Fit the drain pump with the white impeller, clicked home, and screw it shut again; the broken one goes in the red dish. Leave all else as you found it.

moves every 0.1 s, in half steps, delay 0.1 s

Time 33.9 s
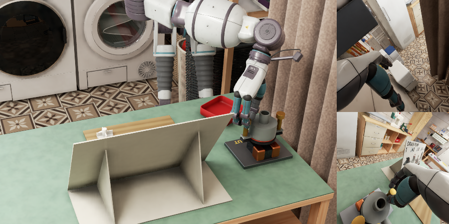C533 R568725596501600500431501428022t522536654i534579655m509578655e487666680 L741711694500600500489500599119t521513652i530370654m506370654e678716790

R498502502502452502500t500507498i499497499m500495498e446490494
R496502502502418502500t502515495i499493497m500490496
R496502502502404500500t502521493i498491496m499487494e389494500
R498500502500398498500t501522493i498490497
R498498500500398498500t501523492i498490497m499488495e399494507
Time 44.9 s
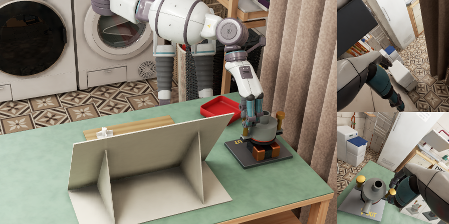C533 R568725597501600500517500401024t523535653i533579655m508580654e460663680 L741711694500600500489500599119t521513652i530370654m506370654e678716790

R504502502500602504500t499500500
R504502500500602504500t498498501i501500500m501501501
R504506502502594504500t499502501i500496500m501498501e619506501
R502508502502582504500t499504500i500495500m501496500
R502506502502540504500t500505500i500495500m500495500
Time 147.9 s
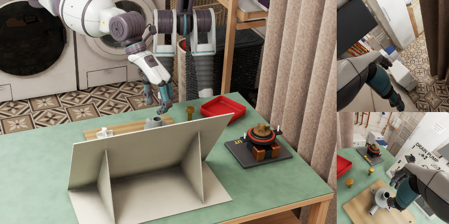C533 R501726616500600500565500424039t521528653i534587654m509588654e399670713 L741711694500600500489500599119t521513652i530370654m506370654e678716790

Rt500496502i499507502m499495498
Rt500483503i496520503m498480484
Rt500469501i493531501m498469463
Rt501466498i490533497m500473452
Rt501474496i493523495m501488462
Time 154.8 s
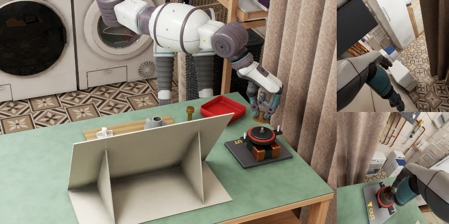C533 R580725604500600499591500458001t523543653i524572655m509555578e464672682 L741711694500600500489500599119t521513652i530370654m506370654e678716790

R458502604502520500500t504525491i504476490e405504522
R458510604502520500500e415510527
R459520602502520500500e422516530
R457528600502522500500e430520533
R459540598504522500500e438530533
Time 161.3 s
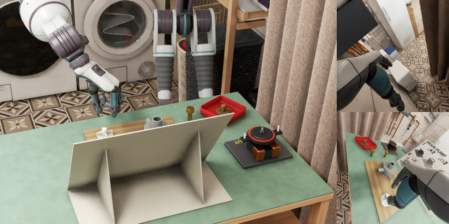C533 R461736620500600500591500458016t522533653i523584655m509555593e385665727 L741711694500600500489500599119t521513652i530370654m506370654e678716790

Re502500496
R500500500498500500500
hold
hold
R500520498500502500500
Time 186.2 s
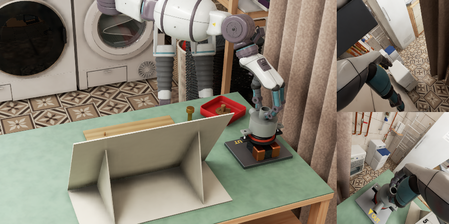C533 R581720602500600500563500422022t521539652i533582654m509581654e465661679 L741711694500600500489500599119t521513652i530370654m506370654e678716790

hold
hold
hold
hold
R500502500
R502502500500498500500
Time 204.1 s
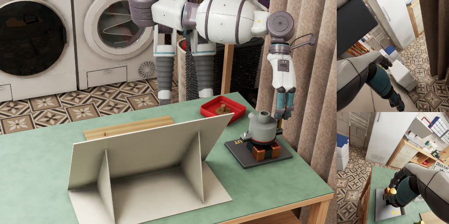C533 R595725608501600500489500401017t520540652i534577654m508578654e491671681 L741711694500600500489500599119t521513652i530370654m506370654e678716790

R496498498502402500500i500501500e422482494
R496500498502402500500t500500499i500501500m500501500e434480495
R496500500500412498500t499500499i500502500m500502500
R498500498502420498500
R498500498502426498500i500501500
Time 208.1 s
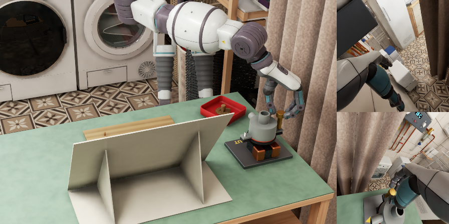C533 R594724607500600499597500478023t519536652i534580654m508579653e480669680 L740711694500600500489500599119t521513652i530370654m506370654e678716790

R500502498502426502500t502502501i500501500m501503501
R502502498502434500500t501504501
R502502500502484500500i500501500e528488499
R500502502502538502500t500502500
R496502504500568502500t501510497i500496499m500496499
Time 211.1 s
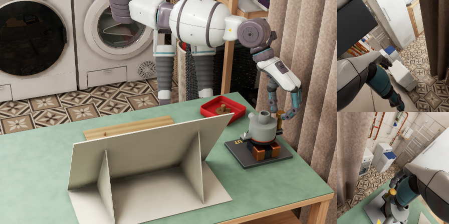C533 R595725607499600499575500434022t519538652i534581654m508579653e475669680 L741711694500600500489500599119t521513652i530370654m506370654e678716790

R500500496502430498500t499501500i500498500
R500498496502430498500
R502500498502428498500i500499500e560504503
R500500498502426500500t503497501m501501501
R500502498502426500500i500501500m501498501
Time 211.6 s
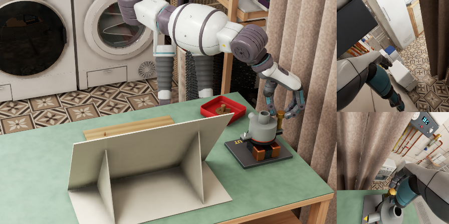C533 R594725607500600499600500491022t518538652i534580654m508579653e483670680 L741711694500600500489500599119t521513652i530370654m506370654e678716790

R502504500502438500500
R500504500502490502500m500496500
R500500502500542502500t500505500i500498500m500499500e438508495
R494500501500568500500t501515497i499494499m499495498
R496498504500572498500t502524493i499489497m499491496
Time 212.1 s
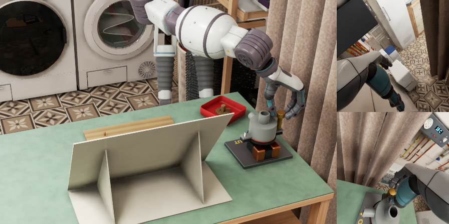C533 R595725606499600500600501503022t521536653i534580654m509577654e492669681 L741711694500600500489500599119t521513652i530370654m506370654e678716790

R500500504500574498500t503523492i498489497m499490496
R504500504500572500500t503522492i498486496m499488495
R504500502500570500500e465516504
R502500502500570500500m500490496
R502500502498574500500i498488496
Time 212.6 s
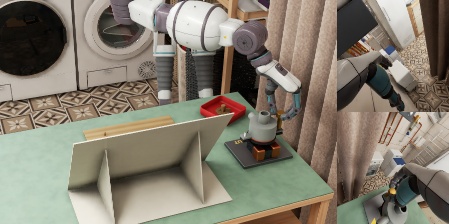C533 R594725607499600501586501449016t520540652i534578654m508575653e476669680 L741711694500600500489500599119t521513652i530370654m506370654e678716790

R502498502498576500500
R504500502498582500500
R504500500500590502500
R504500500500596502500
R504498498498592502500e582498503
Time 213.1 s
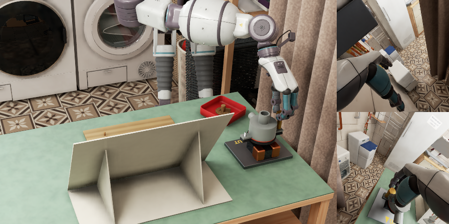C533 R594725607501600501525501403016t520540652i534578654m509575653e480672681 L740711694500600500489500599119t521513652i530370654m506370654e678716790

R504498498498570504500t503516495i499492497m500493497
R504496498498514504500t501505499i500498499m500498499
R502494498500456502500t501500500i500501500m500501500
R500494498500418500500t501500500e432492495
R500496498500404500500t501500500i500501500m500501500e428484494
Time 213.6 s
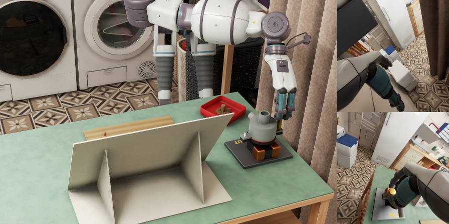C533 R595725607500600500509500400019t520538653i534579654m509576654e488672681 L741711694500600500489500599119t521513652i530370654m506370654e678716790

R500496498500408498500t500500499i500501500m500501500e440478495
R500498500500416498500t500499499i500503500m500502499
R498498498500422498500i500502500
R498500498502424498500i500501500
R498500498502426498500i500499500e508502499
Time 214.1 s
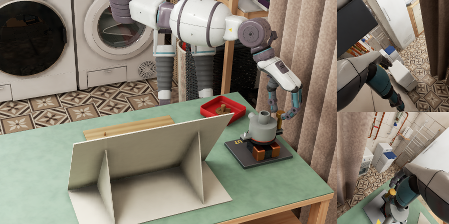C533 R595724607499600499576500435024t520536652i534581654m509579653e476669680 L741711694500600500489500599119t521513652i530370654m506370654e678716790

R500498498502428496500
R500500498502428498500e542502501
R500502500502428500500m500500501
R500500498502428500500t501499502m500503502
R500506500502426500500t501501501i500497500
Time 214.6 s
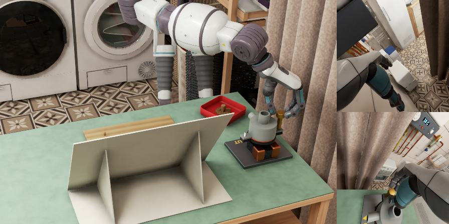C533 R594724607500600499600500493023t520536652i534580654m509579654e483669680 L741711694500600500489500599119t521513652i530370654m506370654e678716790

R502506498502442500500t501503501i500497501
R502504500502496502500t500505500i500497501
R500502502502546502500t500501500i499500500m500498500e436506495
R496500504500570500500t501512497i499496498m500494498
R496498504500574500500t503520494i498492497m500490496
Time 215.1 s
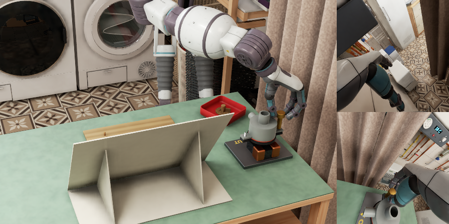C533 R595725607499600500600501502022t520537654i534579655m509581655e491669681 L741711694500600500489500599119t521513652i530370654m506370654e678716790

R500500504500574498500t504524492i498488496m499489495
R504502502500572498500t504521493i498487496e450502501
R504500502500570498500t504522492i498486495m499490496e469522505
R502500502498570500500i498486496m500491497
R504500502498574500500
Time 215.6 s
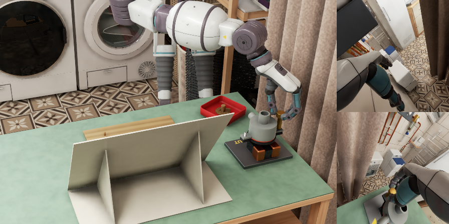C533 R594725607500600501582500442016t519541652i534578654m508576653e476670680 L741711694500600500489500599119t521513652i530370654m506370654e678716790

R504500500498578500500
R504502500500582500500
R504502500500592502500
R504502500500596502500e574500502
R504500498498592502500
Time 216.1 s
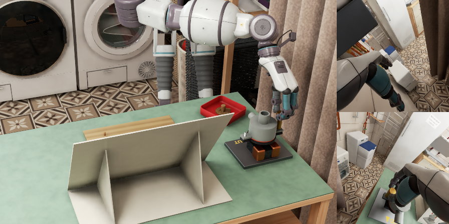C533 R595725607501600501522501403016t519541652i534578654m508576653e480672681 L740711694500600500489500599119t521513652i530370654m506370654e678716790

R504500498498566504500t503515496i499491498m500494498
R502498498500508504500t501504499i500498499m500499499
R500496498500450502500t501500500i500501500m500501500e456492493
R498498498500412500500t501500500
R498496498500400500500t501500500i500501500m500501500e424480494
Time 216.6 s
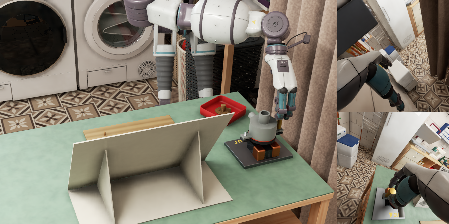C533 R595725607500600500511500401019t519538653i534579655m508577653e487672681 L741711694500600500489500599119t521513652i530370654m506370654e678716790

R498496498500406498500i500501500m500501500
R500496498500416498500t500498500i500503500m500503500e460486498
R498502500502424498500t500499499m500502500
R498500498502428498500i500501500
R498498496502430496500e510502501
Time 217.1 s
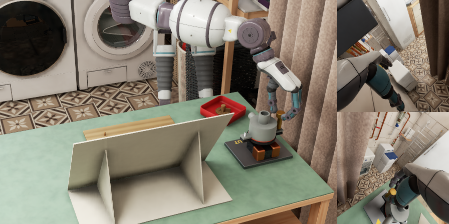C533 R595725608498600499577501436024t520537652i534582655m508580654e475669680 L741711694500600500489500599119t521513652i530370654m506370654e678716790

R498500498502430496500t500499500
R500498498502428498500t501498501
R502502500502428500500m501501501
R502502496502428500500t502500501i500497500m501499501
R500504496502426500500t501504501i500495500m501497501e604478505
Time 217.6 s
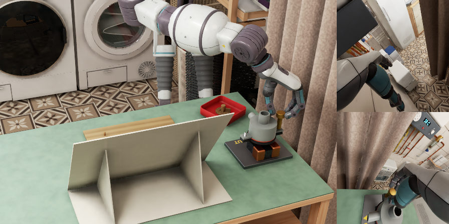C533 R594724607500600499599500488025t520535653i534581655m508580654e483671680 L740711694500600500489500599119t521513652i530370654m506370654e678716790

R502504500502446500500i500495500m500495500
R502502500500502502500t500505500i499500500m500495500
R498502502502550502500t501508498i499497499m500497499
R494500501500570500500t502518494i499493498m500495497
R498498502500574500500t503522493i499489497m499492496e416498495
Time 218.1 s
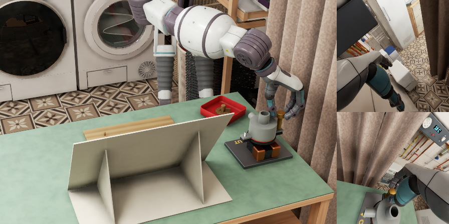C533 R595725606500600500600500501019t520538654i534578655m509576655e491670681 L741711694500600500489500599119t521513652i530370654m506370654e678716790

R500498504500574500500t503519494
R502498504500572498500t504521494i497486496m499489496e450502501
R502498502498570498500t504520493m500490496e471522507
R502498502498572500500t504520494i498488497m500491497
R502498502498574500500t504519494m500493497
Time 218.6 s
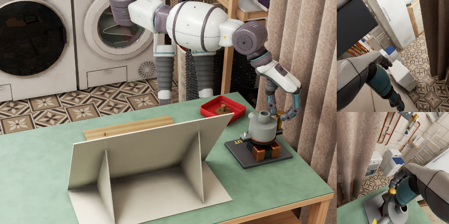C533 R594725607500600501584500446016t520540653i534577655m509575654e476671680 L741711694500600500489500599119t521513652i530370654m506370654e678716790

R504498500498576500500t504517495i498489497
R504498500500582500500t504515496i498491497m500494498
R504498500500592502500t503514496m500495498
R504498500500598502500t503513496i498492497m500496498e574498500
R506498501498592504500
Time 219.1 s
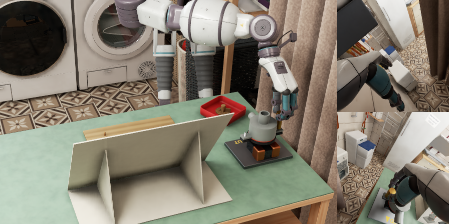C533 R594725607501600501521501402017t520539653i534577655m509575654e481673681 L740711694500600500489500599119t521513652i530370654m506370654e678716790

R504498500498572504500
R504496500498538504500t504516495i499491497m500495498
Rt505520494i498489497m499493497
R502498500500502502500t505521494
hold
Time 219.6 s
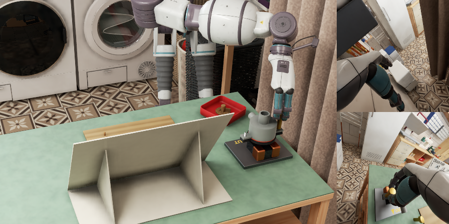C533 R595725607500600500481500402016t520539653i534577655m509575654e494673682 L741711694500600500489500599119t521513652i530370654m506370654e678716790

R502496498500490500500t503513497i499493498m500496499
R502494498500462500500t500502500i500498500m500499500e460492494
R502492500500432500500t500499500i501500500m501501500
R500494500500410500500i500501500
R500494500500402498500t500499499m500501499e424482496
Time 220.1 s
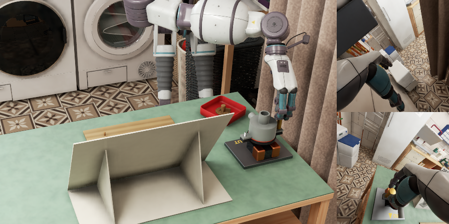C533 R595725607499600500513500401020t520537653i535578655m509576654e487672681 L741711694500600500489500599119t521513652i530370654m506370654e678716790

R498496500500408496500i500501499
R500494498500416496500t500496499i500503499m500503499
R498504500502424496500t500497500m500503500e482502500
R500502498502428498500m500503500
R498500498502430498500e512496497
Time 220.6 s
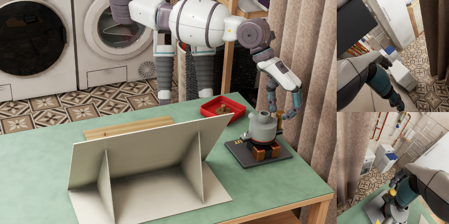C533 R595724607499600499578500437026t520534653i534581654m509580653e475669680 L741711694500600500489500599119t521513652i530370654m506370654e678716790

R498502500502430498500t501500500
R498502498502430498500m501501501
R500502498502428500500
R500504498502426500500t501503501i499498501m500499501
R502504498502426500500t501504500i499496500m500496500
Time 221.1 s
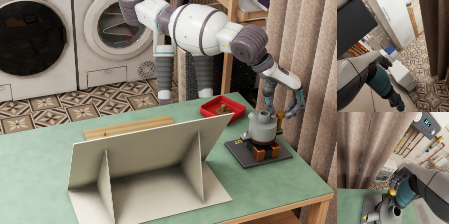C533 R594724607500600499600500495027t521534653i534582654m509581654e484670680 L740711694500600500489500599119t521513652i530370654m506370654e678716790

R502504500502452502500t501504500i499495500m500495500
R502502502502508502500t500505500i500499500m500495500e496494498
R498502502502554502500t500503500i500499500m500499500
R496502504502572500500t501513497i499495499m500496498
R497502506500574498500t503521493i499489496m499492496e416500495
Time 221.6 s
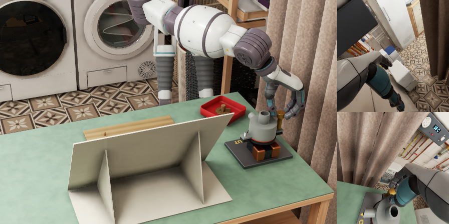C533 R595725606499600499600501505020t520537654i534579655m509576655e490669681 L741711694500600500489500599119t521513652i530370654m506370654e678716790

R502500504500572498500t504523492i498487496m499489495
R502500504500570498500t504524492i498485496m499487495e452508501
R502500502500570498500e473526507
R502500502500572500500
R502500502498576500500t505523493i498487496m500490496
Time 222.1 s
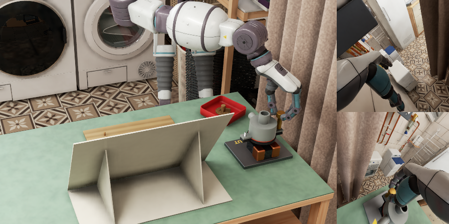C533 R594725607500600501580500441016t520540653i534577655m508575654e476671681 L741711694500600500489500599119t521513652i530370654m506370654e678716790

R502502502498578502500t505521493i498488496m500491496
R504502502500584502500t505519494i498489496m500492496
R504502502500594502500t504517495i498490497m500493497
R504502502498596502500t504516495i498491497e574502502
R504502500498590502500
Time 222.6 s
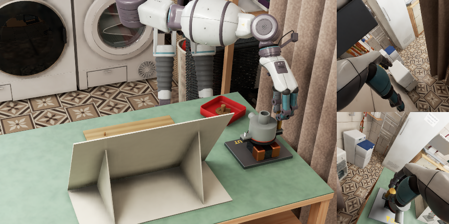C533 R594725607501600501528501404016t520540653i534577655m509575654e481673681 L740711694500600500489500599119t521513652i530370654m506370654e678716790

R504500500498554502500t502509498i499495499m500496499
R502496500500494502500t500501500i500499500m500499500
R500496500500442502500t501500500i500501500m500501500e451492493
R498496500500412502500t501500500
R498496500500404500500t501500500i500501500m500501500e430482494
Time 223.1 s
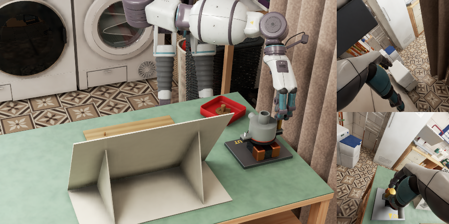C533 R595725607500600500514500401020t520537653i535578655m509576654e486672681 L741711694500600500489500599119t521513652i530370654m506370654e678716790

R500496500500410498500t500499500i500501500m500501500
R500496500500420496500t500497500i500503500m500504500e464486498
R500502500502424496500t500496499m500504499
R500498498502428498500t500498500
R500500498502430498500e514500498
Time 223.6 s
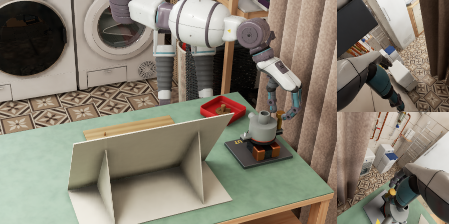C533 R595724607499600499578500438027t520535653i535582655m509581654e475669680 L741711694500600500489500599119t521513652i530370654m506370654e678716790

R500500498502430498500t501500500
R500500498502428498500t501500500i499500500m500500501
R500502500502428498500
R500504498502428500500t501503501i499495500m500499501
R500506498502426502500t501504500i500493499m500495500
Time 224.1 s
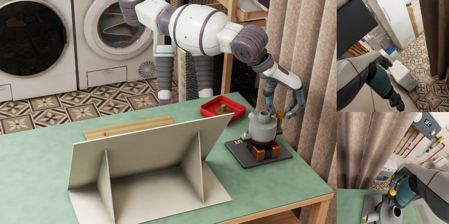C533 R595724607500600499599500489027t521534653i534582655m509581654e484671680 L741711694500600500489500599119t521513652i530370654m506370654e678716790

R502504500502452502500t500505500i500493499
R502504502502508502500t500505500i500498500m500495500e494494499
R498502502502554502500t501510498i499496499m500498499
R496500502500572500500t502519494i499493497m500495497
R498500504500574498500t504524492i498488496m499492496
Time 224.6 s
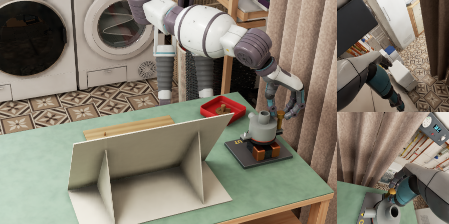C533 R595725607499600500600501499019t520538654i534577655m509577654e491669681 L741711694500600500489500599119t521513652i530370654m506370654e678716790

R502498504500572498500t504519493i498489496m499492496
R504498504500570498500t504520493i497487496m499491496e452504501
R504498502500570498500t505521493e471520505
R502498502498572500500t505523492i498487496
R502498502498576500500
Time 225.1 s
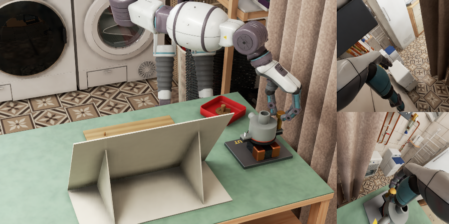C533 R594726607500600501580500440016t519540653i534577654m508575653e476671681 L741711694500600500489500599119t521513652i530370654m506370654e678716790

R504498500498578500500i498486496
R504498500500584500500
R504498500500594502500
R504498500500596502500e576498502
R504498498498590504500
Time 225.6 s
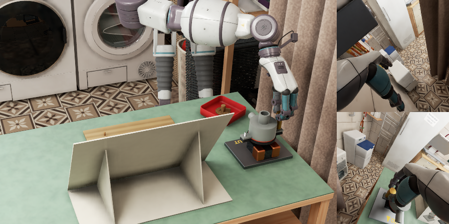C533 R594726607501600501528501404016t520540652i534577655m508575653e481673681 L740711694500600500489500599119t521513652i530370654m506370654e678716790

R504496498498554504500t503513497i498493498m500496499
R502494498498494504500t501502500i500499500m500499500
R500492498500442502500t501500500i500501500m500501500e451492493
R498492498500412500500t501500500i500501500e428490494
R498494500500404500500t500500499i500502499m500501499e430484494
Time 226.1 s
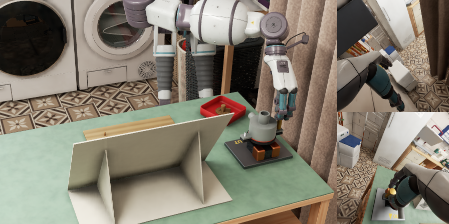C533 R595725607499600500514500401019t519537653i534578655m508576654e487673681 L741711694500600500489500599119t521513652i530370654m506370654e678716790

R500496498500410498500i500502500m500501500e444482496
R500500498502418498500t500498499i500503500m500503500
R500500498502424496500m500503500
R500498498502428496500m500503500e498502502
R498500498502430498500i500501500m500501500e512496499
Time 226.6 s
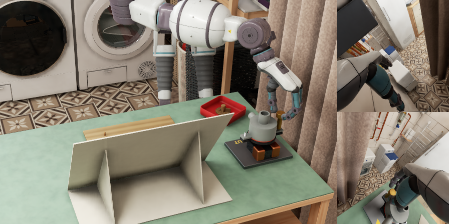C533 R595725607499600500578500438025t519536652i534581655m508580653e476670680 L741711694500600500489500599119t521513652i530370654m506370654e678716790

R498498498502430498500
R500502498502428498500t501499501m501500501
R500502498502428498500
R502502498502428500500t502501501i499496500m501499501
R500504498502426502500t501504501i499494500m500496501
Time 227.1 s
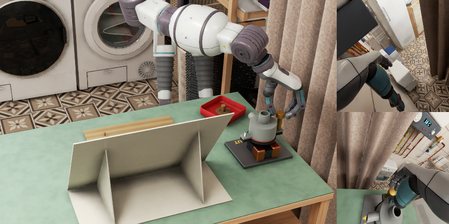C533 R595725607500600499600500495027t520534653i534582655m509581654e484671680 L741711694500600500489500599119t521513652i530370654m506370654e678716790

R502504500502452502500t501505500i500494500m500495500
R502504502502506500500t500505500i500499500m500495500e492496499
R498504502502554502500t501507498i500497499m500498499
R494500503500572500500t502516495i499494497m500496497
R498500504500572498500t504522493i498489496m499492496
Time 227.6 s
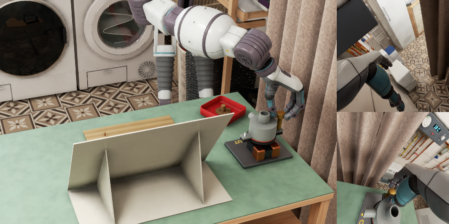C533 R595726606499600500600501499019t520538653i534578655m509576655e491670681 L741711694500600500489500599119t521513652i530370654m506370654e678716790

R502498504500572498500i498488496
R504498504500572498500t504521493i497486496m499489496e453506503
R504498504498570500500e471522507
R502498502498572500500t505523492i498485496m500490496
R504498502498574500500
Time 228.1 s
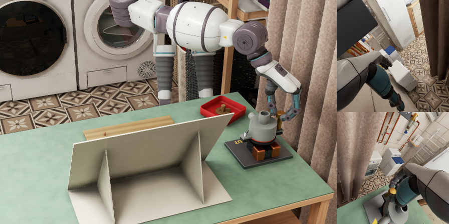C533 R594726607500600501580501440016t520540653i534578655m508575654e476672681 L741711694500600500489500599119t521513652i530370654m506370654e678716790

R504496502498576500500
R504498502500584500500t505521493i497487496m500491496
R504498502500594502500t505520494i497488496m500492497e558500500
R506498501500596502500t505518495i497489496m500493497
R506498501498588504500t504517495m500494497
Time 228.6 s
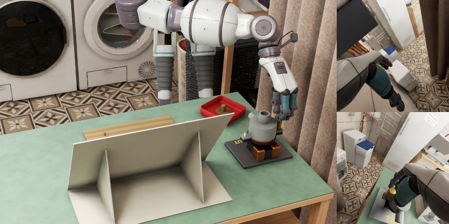C533 R594726607501600501519501402016t520540653i534577655m509575654e481673681 L740711694500600500489500599119t521513652i530370654m506370654e678716790

R506498501498568504500t504516495i498490497e574496504
R504496500498536504500m500495498
R504496498500512502500t505516495
hold
Rt505518495i498489497
